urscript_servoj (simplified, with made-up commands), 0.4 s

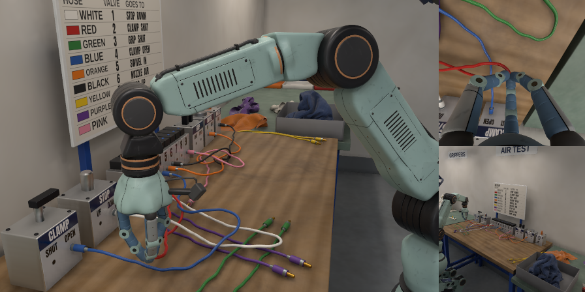R joints -33 19 76 -7 74 -39, 467 274 83, 0 0 -100, 29 96 0, 0, tips 0 -13 147, 4 2 148, -5 0 149. Torso joints 73. Base. Camera 175 803 461, 28 -91 -30, -96 -29 -1
servoj([-0.5740, 0.3302, 1.3347, -0.1286, 1.2847, -0.6767])
rq_move(255)
set_thumb([0.000, -0.013, 0.147])
set_index([0.004, 0.002, 0.148])
set_middle([-0.005, 0.000, 0.149])
set_torso([0.073])
set_base([0.000, 0.000, 0.0000])

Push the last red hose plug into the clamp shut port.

servoj([-0.5442, 0.3548, 1.3879, -0.1261, 1.2056, -0.5555])
rq_move(164)
set_thumb([0.000, 0.018, 0.125])
set_index([-0.036, -0.020, 0.106])
set_middle([0.036, -0.020, 0.106])
set_base([0.000, 0.000, -0.0002])
